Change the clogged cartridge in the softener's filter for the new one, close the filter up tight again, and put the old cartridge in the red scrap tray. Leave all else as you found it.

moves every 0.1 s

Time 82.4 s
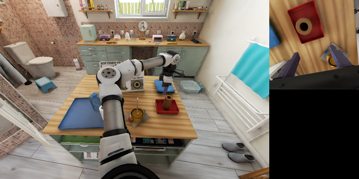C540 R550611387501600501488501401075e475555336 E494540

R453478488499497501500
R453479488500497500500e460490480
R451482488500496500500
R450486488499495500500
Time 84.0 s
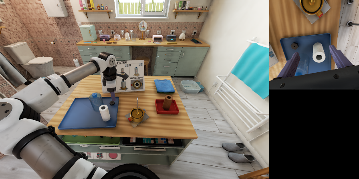C540 R465608368501600500516500401075e420554291 E494540

R453524491500498501500
R455526492
R464534494500499500500
R474542496500499500500
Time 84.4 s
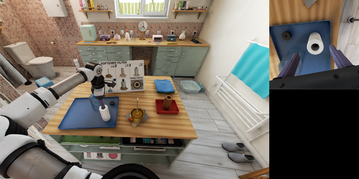C540 R448620366500600500518500402075e415560282 E494540

R487545498
R495541499e497523500
R500529500
R500519499500500500503
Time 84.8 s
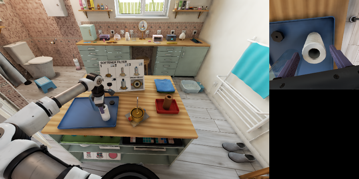C540 R446633365500600500518500402075e413568281 E494540

R500511500
R501510499
R501507500
R500504500500500500503
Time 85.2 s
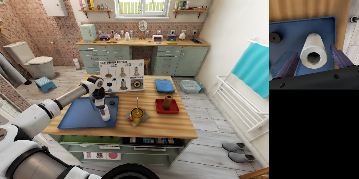C540 R446637365500600500518500402079e413570281 E494540

R500502500500500500496
hold
R500500500
R500499500500500500505
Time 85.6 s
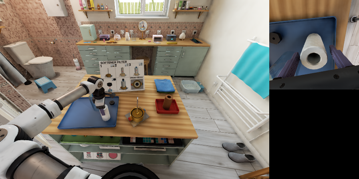C540 R446637365500600500518500402074e413570281 E494540

hold
hold
hold
R500500500500500500460
R500500500500500500460
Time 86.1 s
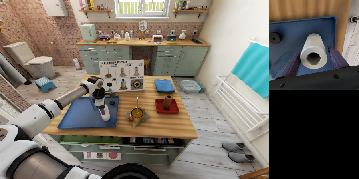C540 R446637365500600500518500402060e413570281 E494540

R500500500500500500460
R500500500500500500490
R500500500500500500490
R500500500500500500490
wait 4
R500497500
R500491500
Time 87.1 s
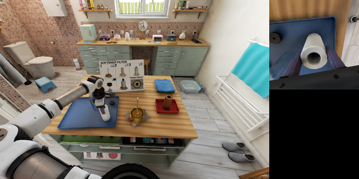C540 R446636365500600500518500402057e413570281 E494540

R500482500
R500474500
R500464501
R500457501
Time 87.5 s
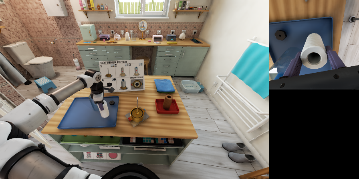C540 R446625365500600500518500402057e413565281 E494540

R503453501
R507453500
R515455501
R521458501e508480509
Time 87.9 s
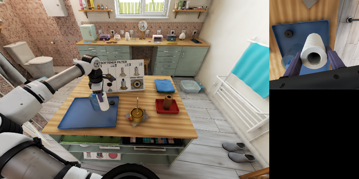C540 R450606365500600500518500402057e416555281 E494540

R527460502
R530461502
R531463502
R531463503
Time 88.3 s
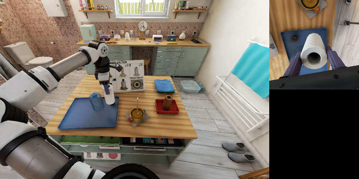C540 R462591366500600500518500402057e420548286 E494540

R532466503
R535469503
R541477503
R545484503e520489521
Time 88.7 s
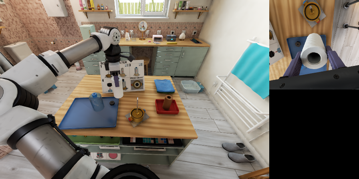C540 R477580367500600500518500402057e427540293 E494540

R547492503
R547496503
R547497502
R545499502
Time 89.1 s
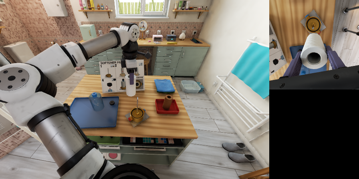C540 R494578368500600500518500402057e436536301 E494540

R534507502e515501518
R521514502e505512516
R508516501e498518512
R503511500e497516508
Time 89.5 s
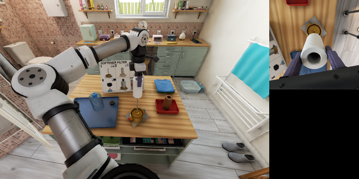C540 R504582369500600500518500402057e439539308 E494540

R500506500
hold
R500500500
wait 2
R500502500
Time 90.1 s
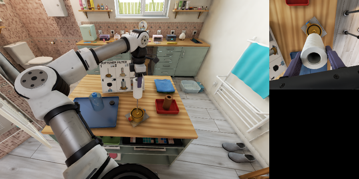C540 R504583369500600500518500402057e439541309 E494540

R500505500
R499510500
R499514500
R499518500
